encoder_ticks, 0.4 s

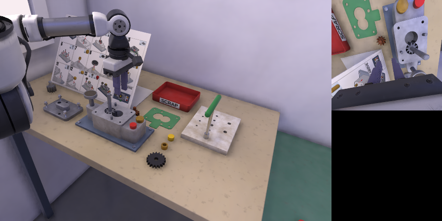R joints -70 88 87 116 91 94 44, 671 97 110, 0 0 -100, -100 -1 0, 28. Torso joints 663. Base. Camera 124 -336 517, 74 34 -58, 46 -88 7
1246,3049,3041,3366,3081,3112,2552,28,663,0,0,2048

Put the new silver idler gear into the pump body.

1135,3051,3032,3315,3077,3120,2670,28,664,0,0,2048
